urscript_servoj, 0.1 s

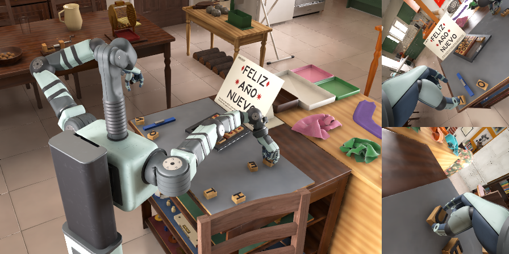R joints 93 -13 -19 27 54 -72 58, 625 -278 39, 0 0 -100, -16 -99 0, 24, tips 13 13 104, 12 63 105, 6 37 53, -8 35 48. L joints 170 63 44 117 69 -20 -51, 433 299 277, 0 0 -100, -97 26 0, 28, tips 13 -11 104, 13 -67 105, 5 -36 62, -8 -34 55. Torso joints 652. Base. Camera -661 -837 1108, 66 50 -55, 61 -79 0
servoj([1.6251, -0.2327, -0.3362, 0.4741, 0.9499, -1.2523, 1.0122]) # right
rq_move(179) # right
set_thumb([0.013, 0.013, 0.104]) # right
set_index([0.012, 0.063, 0.105]) # right
set_middle([0.006, 0.037, 0.053]) # right
set_ring([-0.008, 0.035, 0.048]) # right
servoj([2.9629, 1.0912, 0.7735, 2.0456, 1.2113, -0.3481, -0.8937]) # left
rq_move(168) # left
set_thumb([0.013, -0.011, 0.104]) # left
set_index([0.013, -0.067, 0.105]) # left
set_middle([0.005, -0.036, 0.062]) # left
set_ring([-0.008, -0.034, 0.055]) # left
set_torso([0.652])
set_base([0.000, 0.000, 0.0000])

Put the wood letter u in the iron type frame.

servoj([1.6908, -0.2492, -0.3067, 0.5189, 1.0157, -1.2433, 0.9297]) # right
rq_move(227) # right
set_thumb([0.013, 0.028, 0.102]) # right
set_index([0.014, 0.050, 0.103]) # right
set_middle([0.006, 0.038, 0.053]) # right
set_ring([-0.009, 0.036, 0.047]) # right
servoj([2.9645, 1.0930, 0.7732, 2.0464, 1.2124, -0.3478, -0.8946]) # left
set_thumb([0.013, -0.012, 0.104]) # left
set_index([0.012, -0.067, 0.105]) # left
set_base([0.000, 0.000, 0.0002])
